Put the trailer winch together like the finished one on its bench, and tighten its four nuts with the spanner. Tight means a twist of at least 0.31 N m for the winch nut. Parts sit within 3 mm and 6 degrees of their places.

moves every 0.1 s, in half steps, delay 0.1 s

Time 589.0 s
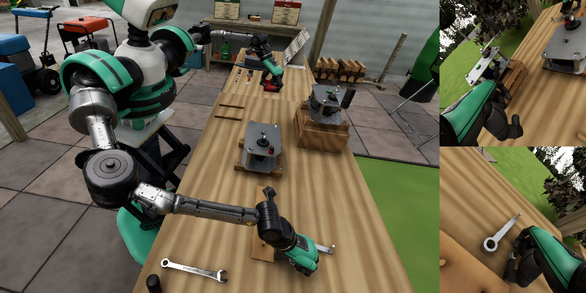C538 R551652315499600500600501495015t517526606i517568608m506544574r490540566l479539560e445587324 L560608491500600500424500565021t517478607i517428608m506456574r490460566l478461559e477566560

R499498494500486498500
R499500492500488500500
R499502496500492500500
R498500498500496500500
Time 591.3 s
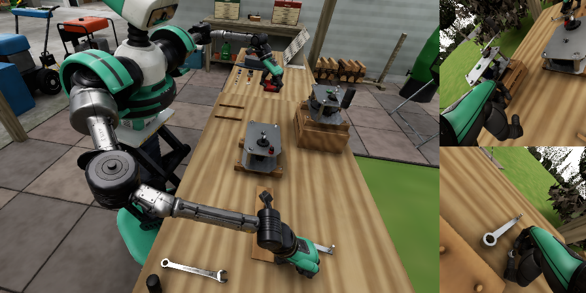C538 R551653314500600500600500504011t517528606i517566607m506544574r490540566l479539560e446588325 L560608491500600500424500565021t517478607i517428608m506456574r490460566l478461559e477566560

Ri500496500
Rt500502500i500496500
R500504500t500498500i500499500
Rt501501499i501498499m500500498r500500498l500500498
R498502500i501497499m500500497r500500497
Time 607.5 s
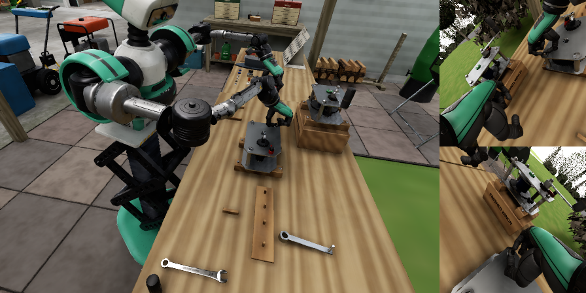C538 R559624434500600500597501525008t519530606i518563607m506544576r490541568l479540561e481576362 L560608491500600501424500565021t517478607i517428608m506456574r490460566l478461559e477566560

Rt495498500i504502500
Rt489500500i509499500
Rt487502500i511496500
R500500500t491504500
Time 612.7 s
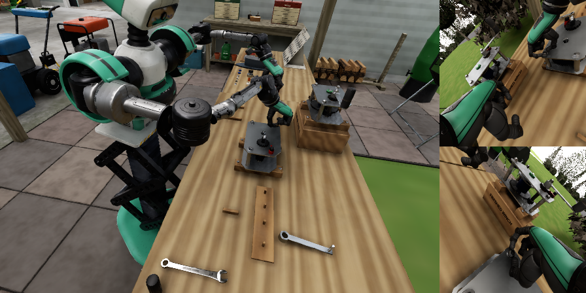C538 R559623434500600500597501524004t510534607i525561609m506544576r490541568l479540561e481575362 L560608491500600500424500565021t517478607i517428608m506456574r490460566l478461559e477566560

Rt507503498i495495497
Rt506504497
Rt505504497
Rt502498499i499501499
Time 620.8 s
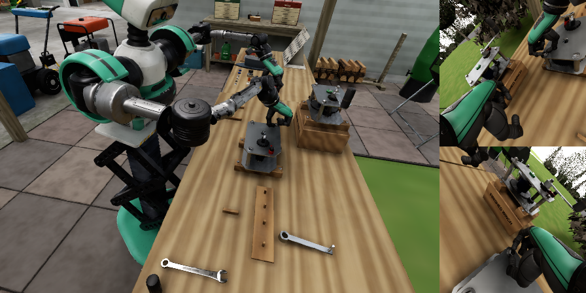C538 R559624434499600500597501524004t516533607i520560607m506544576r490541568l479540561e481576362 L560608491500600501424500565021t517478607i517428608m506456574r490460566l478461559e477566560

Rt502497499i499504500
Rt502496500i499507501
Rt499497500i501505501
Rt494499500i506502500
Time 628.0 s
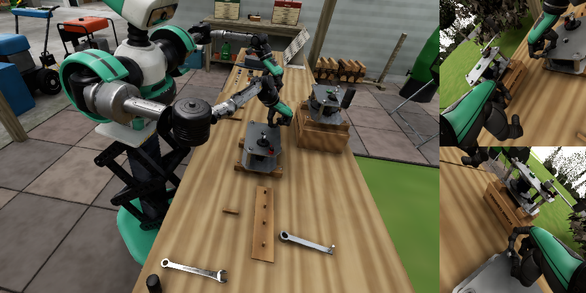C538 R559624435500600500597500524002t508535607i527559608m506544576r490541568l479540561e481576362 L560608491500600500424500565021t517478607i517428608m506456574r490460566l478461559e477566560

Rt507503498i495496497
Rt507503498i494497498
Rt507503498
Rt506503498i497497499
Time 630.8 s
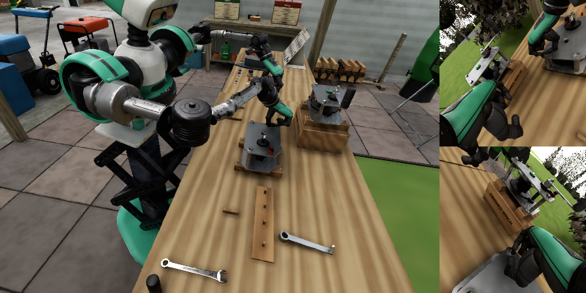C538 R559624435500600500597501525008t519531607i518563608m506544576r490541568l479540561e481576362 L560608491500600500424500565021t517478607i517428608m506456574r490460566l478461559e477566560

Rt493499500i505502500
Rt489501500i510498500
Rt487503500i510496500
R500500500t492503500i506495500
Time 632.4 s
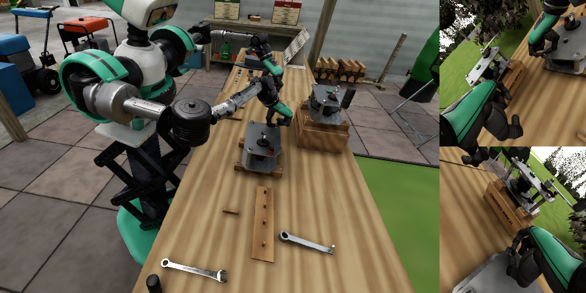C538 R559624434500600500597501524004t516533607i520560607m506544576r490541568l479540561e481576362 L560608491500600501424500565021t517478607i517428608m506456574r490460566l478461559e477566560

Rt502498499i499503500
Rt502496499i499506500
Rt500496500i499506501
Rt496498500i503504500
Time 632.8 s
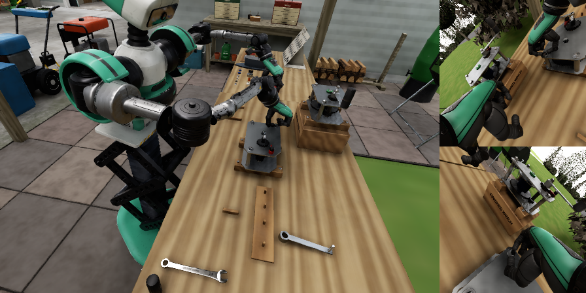C538 R559624435500600500597501525007t519531606i518562607m506544576r490541568l479540561e481576362 L560608491500600501424500565021t517478607i517428608m506456574r490460566l478461559e477566560

Rt491500500i509500500
Rt488502500i512497500
Rt490503500i508495500
Rt496504500i503495500
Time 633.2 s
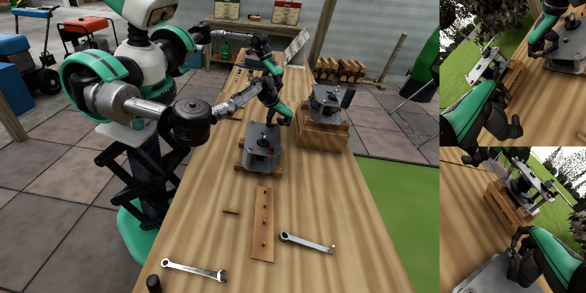C538 R559624435500600500597501524010t510529606i527565607m506544576r490541568l479540561e481576362 L560608491500600500424500565021t517478607i517428608m506456574r490460566l478461559e477566560

Rt502506499i498493499
Rt505508499i496493498
Rt505505499
Ri497497499
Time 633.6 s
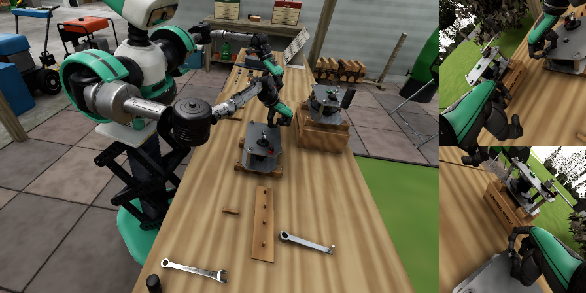C538 R559624435500600500597500524000t508536606i528557607m506544576r490541568l479540561e481576362 L560608491500600500424500565021t517478607i517428608m506456574r490460566l478461559e477566560

Rt503500499i497499499
Rt504500499i496499499
Rt505500499i496499499
Rt506501499i496499499
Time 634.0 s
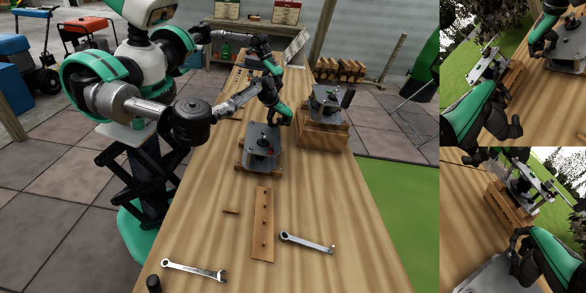C538 R559624435500600500597500525000t511536606i525557607m506544576r490541568l479540561e481576362 L560608491500600500424500565021t517478607i517428608m506456574r490460566l478461559e477566560

Rt506501499i496498499
Rt505501499i496498499
Rt505502499
Rt502496501i498503501
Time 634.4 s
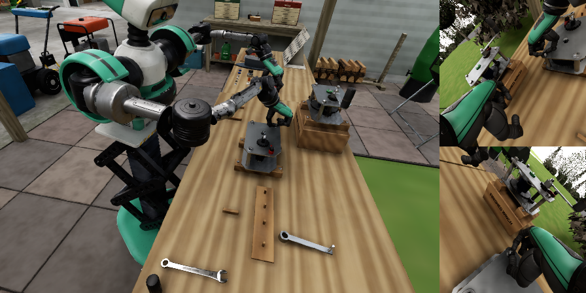C538 R559624434500600500597500524002t517534606i519559607m506544576r490541568l479540561e481576362 L560608491500600501424500565021t517478607i517428608m506456574r490460566l478461559e477566560

Rt501495500i499506500
Rt501495500i499507500
Rt498497500i502505500
Rt493499500i507501500
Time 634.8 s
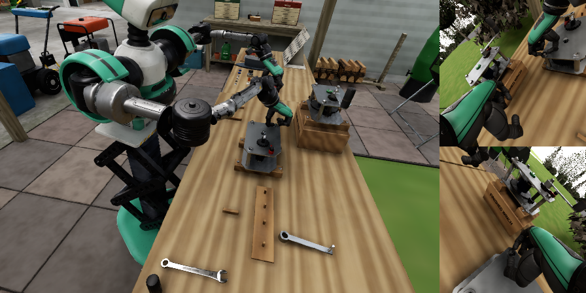C538 R559624435500600500597500524010t519529606i518565607m506544576r490541568l479540561e481576362 L560608491500600500424500565021t517478607i517428608m506456574r490460566l478461559e477566560

Rt488501500i510497500
Rt488503500i510496500
Rt493504500i505495500
Rt500506500i500494499
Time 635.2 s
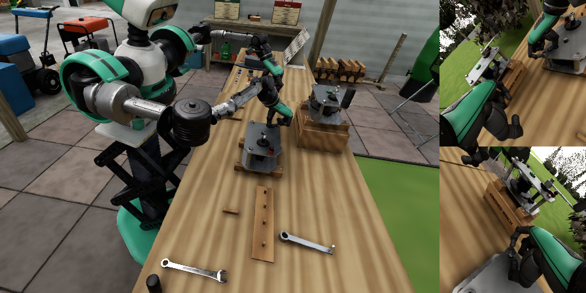C538 R559624435500600500597501524008t506530606i529563607m506544576r490541568l479540561e481576362 L560608491500600500424500565021t517478607i517428608m506456574r490460566l478461559e477566560

Rt504507499i496493498
Rt505507499i496493498
Rt504503499i497496499
Rt504501499i497498499
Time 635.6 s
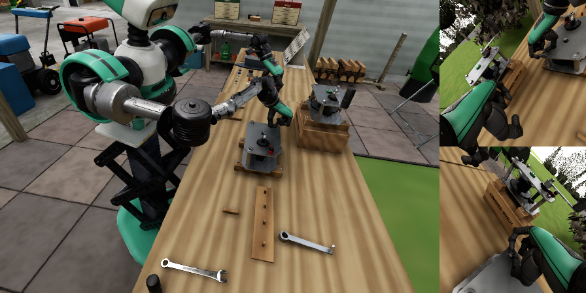C538 R559624435500600500597500524000t508537606i527557607m506544576r490541568l479540561e481576362 L560608491500600500424500565021t517478607i517428608m506456574r490460566l478461559e477566560

Rt504500499
Rt505500500i496499499
Rt506500499i496499498
Rt507501499i495499498
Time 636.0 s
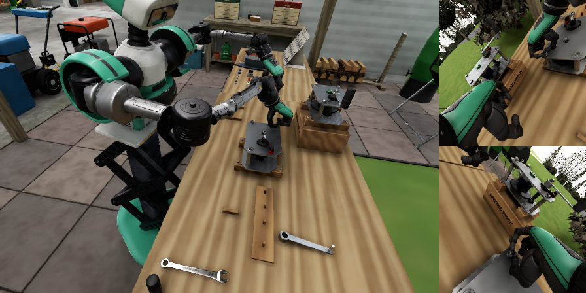C538 R559624435500600500597501524000t511536606i525558607m506544576r490541568l479540561e481576362 L560608491500600500424500565021t517478607i517428608m506456574r490460566l478461559e477566560

Rt507501499i496498499
hold
Rt504502499
Rt502496500i499504500
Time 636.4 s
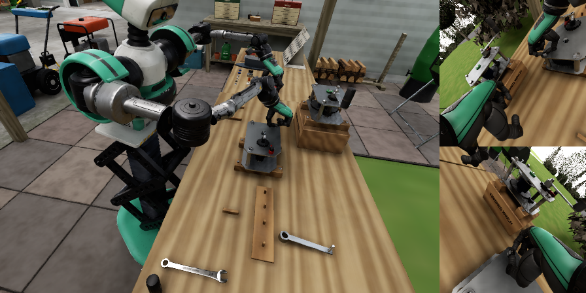C538 R559624434500600500597501524002t517534606i519559607m506544576r490541568l479540561e481576362 L560608491500600501424500565021t517478607i517428608m506456574r490460566l478461559e477566560

Rt502494500i499507500
Rt500495500
Rt495498500i504503500
Rt489501500i509499500
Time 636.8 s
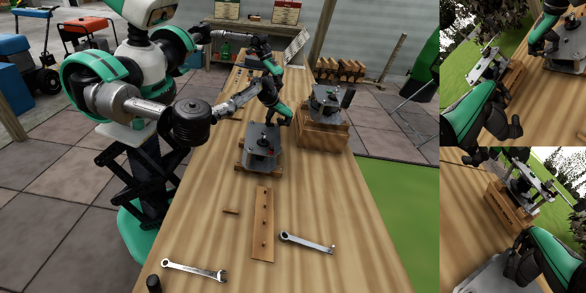C538 R559624435500600500597501525011t519529606i518565607m506544576r490541568l479540561e481576362 L560608491500600500424500565021t517478607i517428608m506456574r490460566l478461559e477566560

Rt487502500i511496500
Rt491503500i507495500
Rt497504500i502495500
Rt503507500i498493499
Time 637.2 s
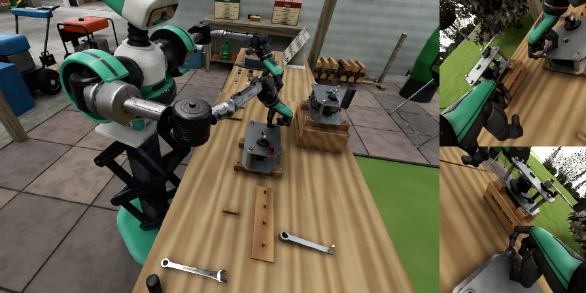C538 R559624435500600500597501524007t506531606i529562607m506544576r490541568l479540561e481576362 L560608491500600500424500565021t517478607i517428608m506456574r490460566l478461559e477566560

Rt505508499i496493498
Rt505505500
Rt503502499i497498499
Rt504500499
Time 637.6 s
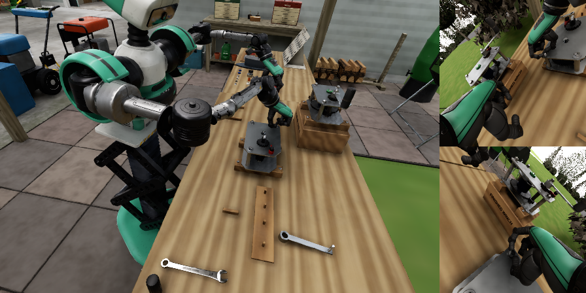C538 R559624435500600500597501524000t509537606i527556607m506544576r490541568l479540561e481576362 L560608491500600500424500565021t517478607i517428608m506456574r490460566l478461559e477566560

Rt505500499i496499499
Rt506500499i496499499
Rt506501499i495499499
Rt506501499i496499499
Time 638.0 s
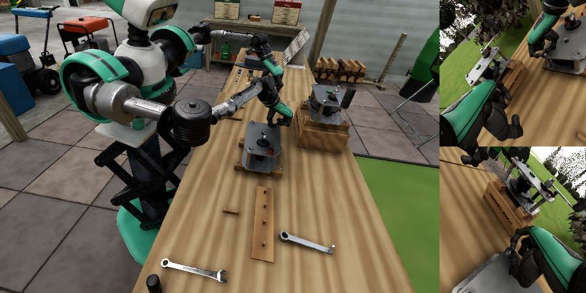C538 R559624434500600500597501524001t513535606i523558607m506544576r490541568l479540561e481576362 L560608491500600501424500565021t517478607i517428608m506456574r490460566l478461559e477566560

Rt505501499
Rt505502499
Rt502496501i498503501
Rt501495500i498506500
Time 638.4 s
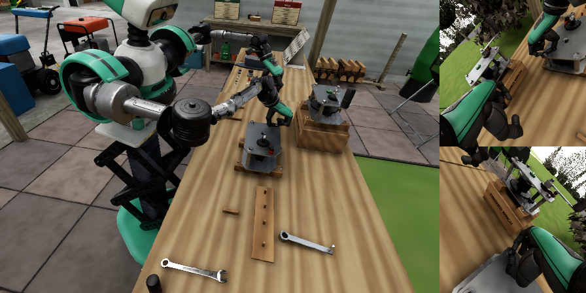C538 R559624435500600500597500525002t518534606i519559607m506544576r490541568l479540561e481576362 L560608491500600500424500565021t517478607i517428608m506456574r490460566l478461559e477566560

R500500500t500495500i498507500
Rt497497500i502505500
Rt492499500i508500500
Rt488502500i511497500
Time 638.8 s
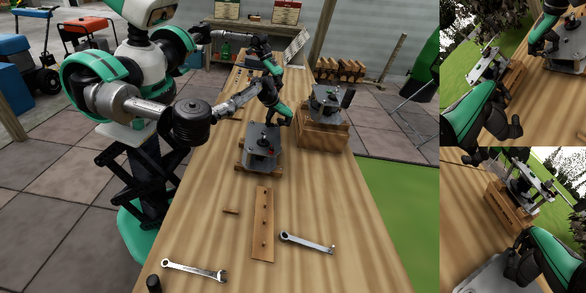C538 R559624435500600500597501524011t518529606i518566607m506544576r490541568l479540561e481576362 L560608491500600500424500565021t517478607i517428608m506456574r490460566l478461559e477566560

Rt489503500i510495500
Rt495504500i504495500
Rt501506500i499494499
Rt505507499i496493498
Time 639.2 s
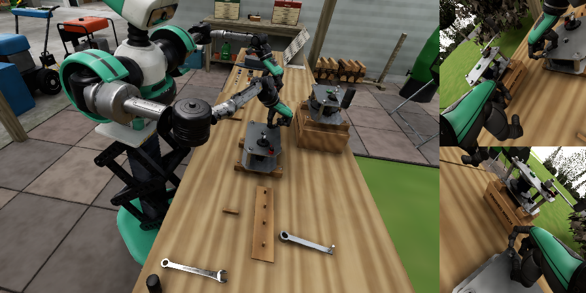C538 R559624435500600500597501524005t506532606i530560608m506544576r490541568l479540561e481576362 L560608491500600500424500565021t517478607i517428608m506456574r490460566l478461559e477566560

Rt505505499i496494498
hold
Rt505503499i497498499
Rt505502499i496498499
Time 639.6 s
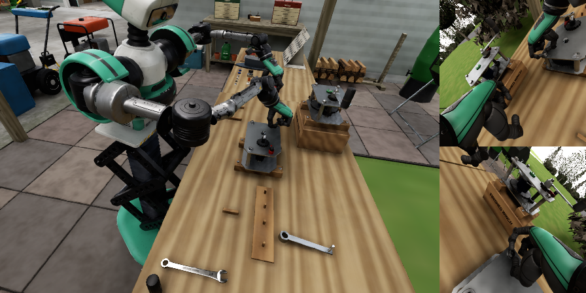C538 R559624434500600500597500524000t508535606i527557607m506544576r490541568l479540561e481576362 L560608491500600501424500565021t517478607i517428608m506456574r490460566l478461559e477566560

Rt507502498i496498498
Rt507502498i495498498
Rt508502498i495498498
Rt508502498
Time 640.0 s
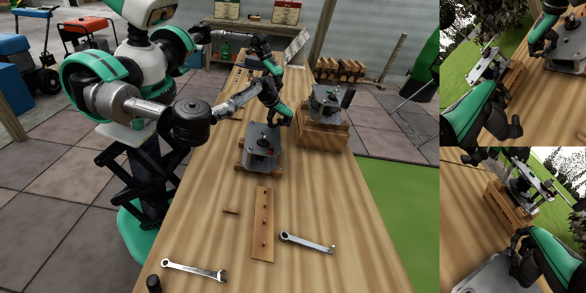C538 R559624434500600499597501524002t512534607i522559607m506544576r490541568l479540561e481576362 L560608490500600501424499565021t517478607i517428608m506456574r490460566l478461559e477566560

Rt507503498
Rt505497500i499502501
Ri499505500
Rt502496499i498507500
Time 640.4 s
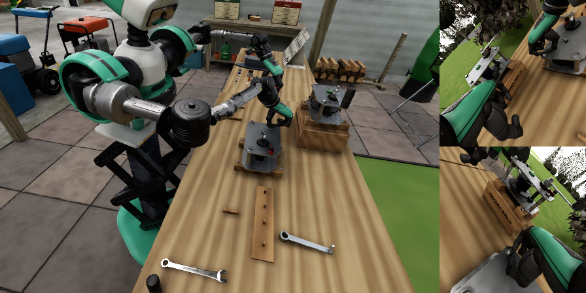C538 R559624434500600500597501524004t517532607i519559607m506544576r490541568l479540561e481576362 L560608490500600501424499565021t517478607i517428608m506456574r490460566l478461559e477566560

Rt499497499i500505500
Rt494499500i506502501
Rt489501500i510498500
Rt488503500i511496500
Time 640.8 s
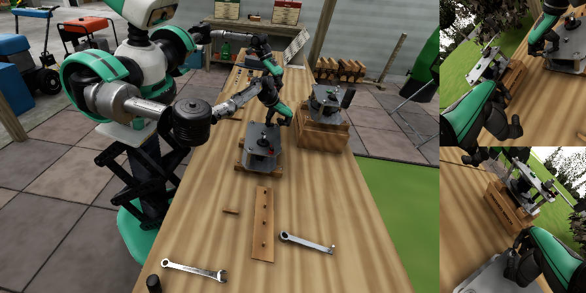C538 R559624435500600500597501525011t517529606i520566608m506544576r490541568l479540561e482576362 L560608491500600500424500565021t517478607i517428608m506456574r490460566l478461559e477566560

Rt492503500i506495500
Rt498505500i501494499
Rt503507499i496493498
Rt505507499i496493498
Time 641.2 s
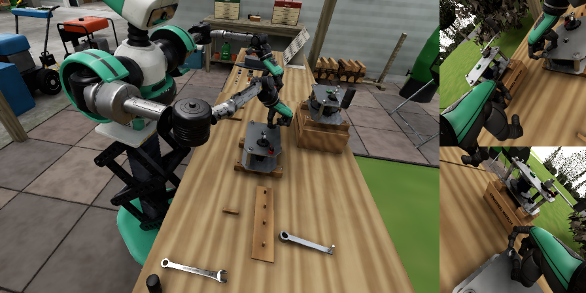C538 R559624435500600500597501525005t505532606i530560607m506544576r490541568l479540561e481576362 L560608491500600500424500565021t517478607i517428608m506456574r490460566l478461559e477566560

Rt505504499i497496499
Rt504502499
Rt504500499i497499499
Rt504500499i496499499
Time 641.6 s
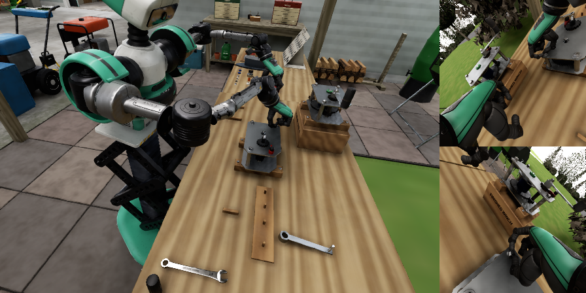C538 R559624435500600500597501524000t510537606i526556607m506544576r490541568l479540561e481576362 L560608491500600500424500565021t517478607i517428608m506456574r490460566l478461559e477566560

Rt505500499i495499499
Rt506501499
Rt506501499i496498498
Rt505501499
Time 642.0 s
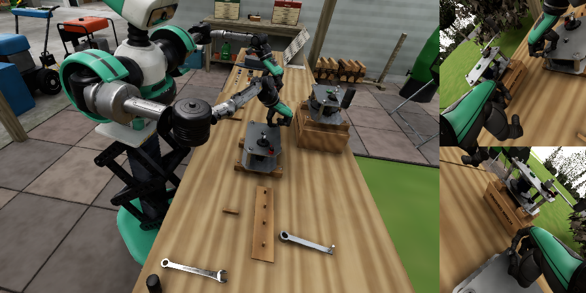C538 R559624435500600500597500524001t514535606i521559607m506544576r490541568l479540561e481576362 L560608491500600500424500565021t517478607i517428608m506456574r490460566l478461559e477566560

Rt504502499i498498499
Rt502496501i499504501
Rt502494501i499507501
Rt500495500
